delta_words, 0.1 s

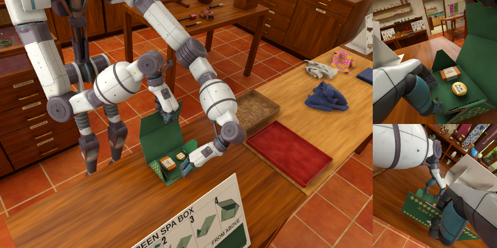R -22 775 863, -13 98 15, 64 20 -74, 0, tips 25 38 133, 29 57 132, 8 57 80. L 103 943 746, -25 95 18, 73 6 69, 45, tips 21 -25 153, 30 -90 155, 6 -91 155. Base. Camera 968, 6 68 73, 100 -9 0

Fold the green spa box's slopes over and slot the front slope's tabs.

R right 14 up 7 near 17 tipaway 3 tipleft 2t501509496i501494495m500498500 L left 1 down 11 away 3 tipaway 1 open 2t498501500i500500500m500499501 B500500500
